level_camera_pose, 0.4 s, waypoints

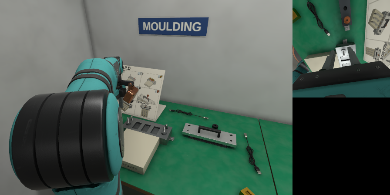R -156 450 711, 1 100 1, 37 -1 93, 40. Base. Camera 1382, -2 48 88, 100 3 0
R461612428501600501537499593040 B500500500

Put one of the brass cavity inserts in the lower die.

R441614417500600500526500596057
